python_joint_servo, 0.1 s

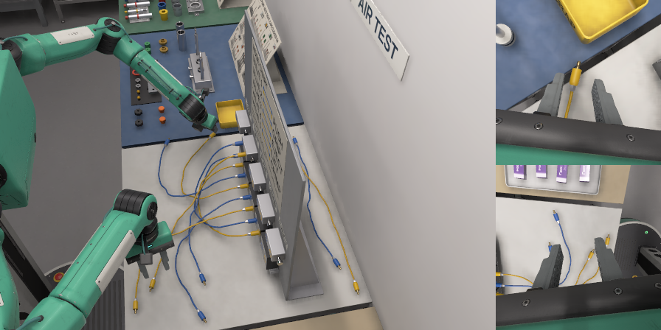R joints 102 71 -105 131 -97 91 -44, 433 -348 334, 5 -16 -99, -97 -25 -1, 40. L joints 66 45 -99 84 43 -67 106, 654 376 63, 31 35 -88, 75 -67 0, 36. Torso joints 829. Base. Camera 540 -935 1355, 13 64 -76, 98 -19 0
right.servo_j([1.778, 1.241, -1.833, 2.295, -1.692, 1.595, -0.776])
right.gripper.move(0.040)
left.servo_j([1.146, 0.784, -1.731, 1.468, 0.752, -1.172, 1.854])
left.gripper.move(0.036)
torso.move(0.829)
base.move(0.000, 0.000, 0.000)

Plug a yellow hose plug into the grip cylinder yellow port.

left.servo_j([1.127, 0.785, -1.734, 1.443, 0.745, -1.123, 1.820])
left.gripper.move(0.028)
